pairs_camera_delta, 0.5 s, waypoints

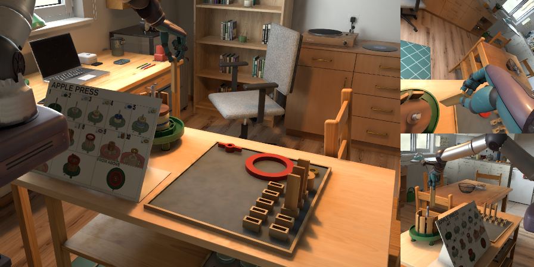R -90 -257 1367, 3 92 38, 87 -21 44, 7, tips 15 36 125, 24 59 125, 6 58 126, -9 40 65, -21 39 58. Base. Camera 651, 1 -91 -41

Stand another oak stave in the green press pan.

position x=-18 y=-5 z=+41 rotation rx=-0.1 ry=+3.6 rz=+0.9 grip=-7 thumb thumb_x=+1 thumb_y=+4 thumb_z=-1 index index_x=+0 index_y=-2 index_z=+0 middle middle_x=+0 middle_y=-2 middle_z=-1 ring ring_x=+0 ring_y=+0 ring_z=+0 little little_x=+0 little_y=+0 little_z=+0 | base forward=+0 left=+0 turn_left=+0.0
